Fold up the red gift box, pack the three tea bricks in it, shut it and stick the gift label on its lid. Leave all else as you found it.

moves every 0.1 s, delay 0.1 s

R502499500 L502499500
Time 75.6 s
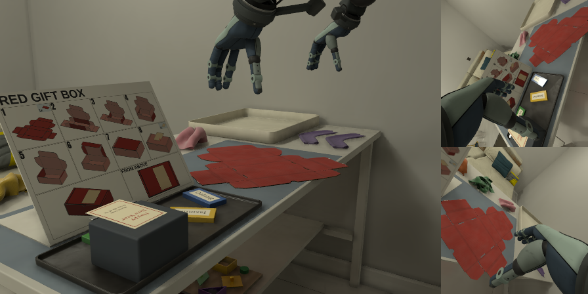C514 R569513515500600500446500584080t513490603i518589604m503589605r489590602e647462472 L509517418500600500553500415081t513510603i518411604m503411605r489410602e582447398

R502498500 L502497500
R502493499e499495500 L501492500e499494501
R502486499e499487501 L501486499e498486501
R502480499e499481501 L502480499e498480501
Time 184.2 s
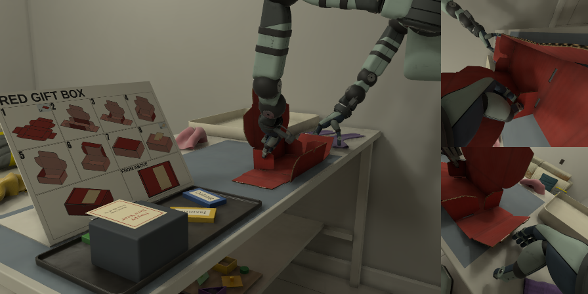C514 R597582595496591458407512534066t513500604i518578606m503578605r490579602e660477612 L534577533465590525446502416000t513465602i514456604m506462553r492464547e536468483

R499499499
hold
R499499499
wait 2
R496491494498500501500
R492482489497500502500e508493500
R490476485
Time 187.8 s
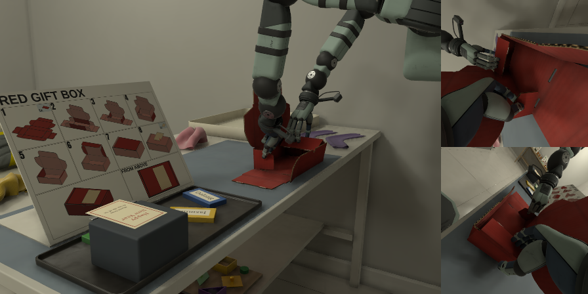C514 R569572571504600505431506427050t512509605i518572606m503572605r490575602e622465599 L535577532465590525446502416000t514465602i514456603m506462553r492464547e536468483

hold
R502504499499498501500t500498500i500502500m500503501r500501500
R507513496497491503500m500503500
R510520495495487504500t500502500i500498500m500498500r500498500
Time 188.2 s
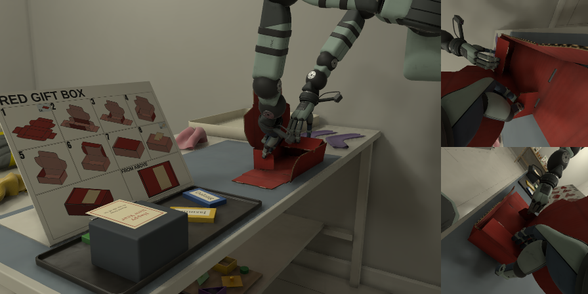C514 R570572571504600504432505427058t513504605i518574605m504576606r490575602e622466600 L535577532465590525446502416000t514465602i514456603m506462553r492464547e536468483

R507520497t500506500i500496500m500498499
R502517499499497500500t500507500m500497500r500495500
R499513498t500506500i500495500m500497500r500496500
R499511497t500505500i500495500m500497500r500495500
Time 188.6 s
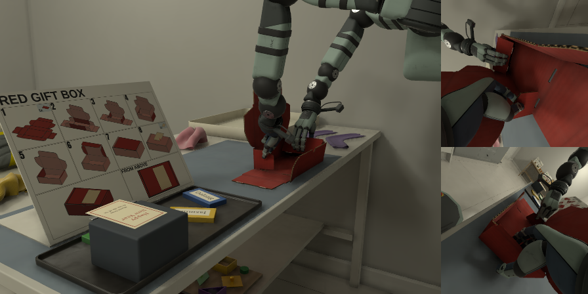C514 R572580570500600499441500419054t513508605i518573605m504576605r490573602e621473600 L535577532465590525446502416000t514465602i514456603m506462553r492464547e536468483

R499509498t500504500i500494500m500496500r500499500
R500507500t500504499i500494500m500496499r500499500
R500505501t500504499i500494500m500496500r500499500
Rt500505499i500492500m500496500
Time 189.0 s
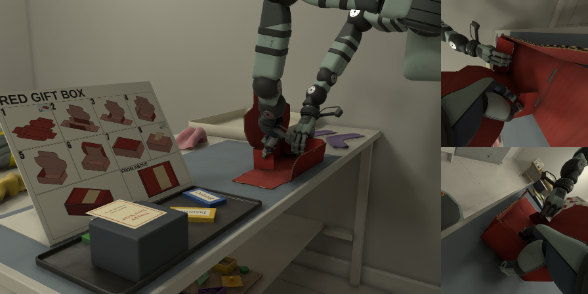C514 R571583568500600499442499419045t513514605i518570605m504572605r490571602e620476600 L534577532465590525446502416000t514465602i514456603m506462553r492464547e536468483

R501501502t500506499i500492499m500495500
Rt500507499i500491499m500495499
Rt500507499i500490499m500494499
R502500502t501507499i500490499m500495499r500498500
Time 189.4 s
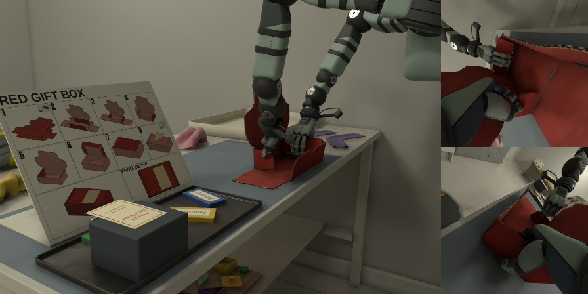C514 R571584569500600499442500419036t513519604i518567605m504568605r490570602e619477599 L534577532465590525446502416000t514465602i514456603m506462553r492464547e536468483

Rt501507499i500489499m500494500
Rt501508498i500489498r500498500
Rt501510497i499488498m500494499r500498500
R502499502t501511497i499487498m500494499r500497499
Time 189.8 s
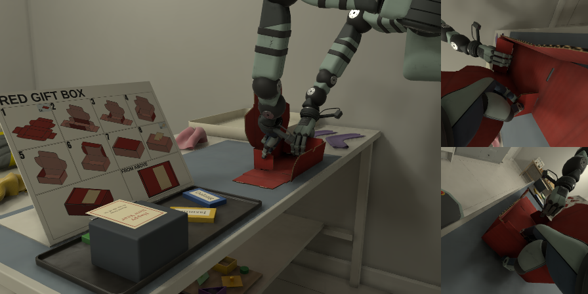C514 R571584569500600500442500419029t513523603i518564605m503565605r490569602e619477599 L534577532465590525446502416000t513465602i514456603m506462553r492464547e536468483

Rt501512497
R502498502t501512497i500487498m500494499r500497500
Rt501513496i500486497m500494498
Rt501514496
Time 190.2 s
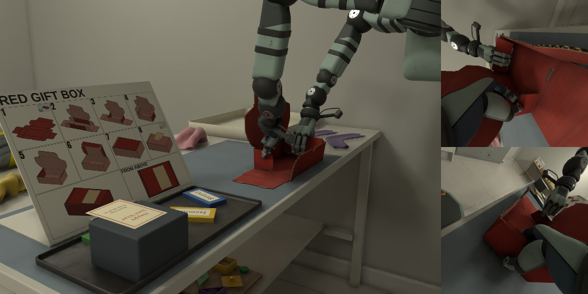C514 R572585569501600500442500419026t513524603i517563605m503563605r490567602e620477600 L534577532465590525446502416000t513465603i514457603m506462553r492464547e536468483

hold
Rt502515495i500485496m500493498r500496499
hold
Rt502517495i500483496
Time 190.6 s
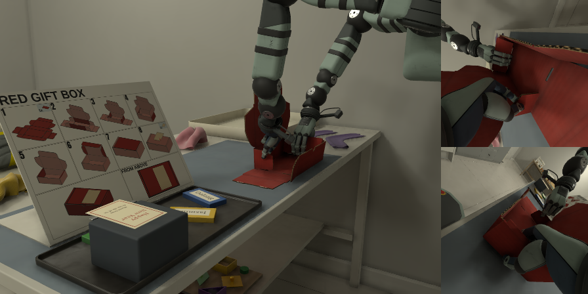C514 R572584570501600500442501419024t513526603i518562605m503563605r490566602e620476600 L534577532465590525446502416000t513465603i514457603m506462553r492464547e536468483

hold
Rt502518493i499483495m501492497
hold
Rt502520492i499481495r500496500
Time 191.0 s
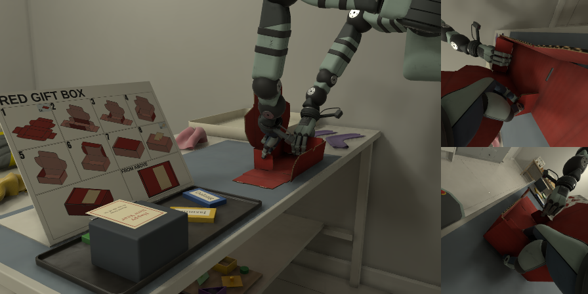C514 R572584570501600500442501419023t513526602i518562605m503562605r489565602e620476600 L534577532465590525446502416000t513465603i514457603m506462553r492464547e536468483

hold
Rt502521492i500481494m500491497r500495499
hold
Rt503522491i499479494
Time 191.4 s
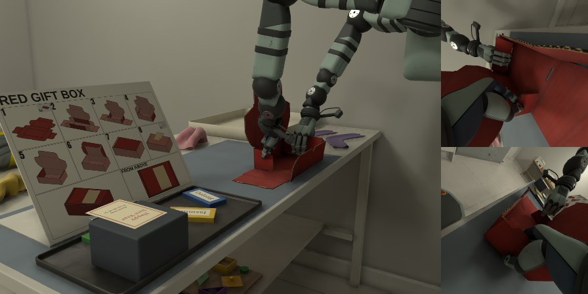C514 R572584570501600500441501419021t513527602i518561605m504561605r489565602e620476600 L534577532465590525446502416000t513465603i514457603m506462553r492464547e536468483

Rt503524490m500491497
R499498499500499501500t503523491i499480494
R497497497502494499500t502518493i499483495m500493497
R496495495503492498500t501511497i500490498m500496499r500498500
R497492494t500502499i500498500m500499500r500501500
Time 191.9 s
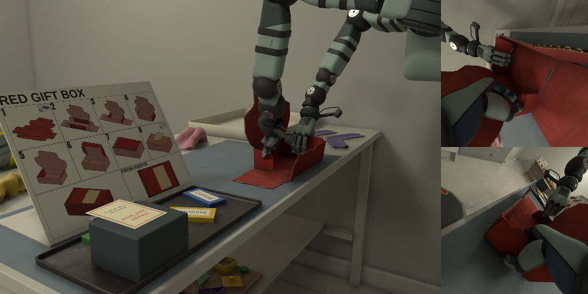C514 R572584570502600503444503417021t514527602i518560605m503560605r489564602e618475598 L534577533465590525446502416000t513465603i514457603m506462553r492464547e536468483

R498489495499498501500t499501499i500501500m500501500
R499487497496499503500t498502499m500501500r500502500
R500486499493500505500t498497502i500498500m500499500r500500501
R501485502489500507500t499506500i500492499m500496499r500496500
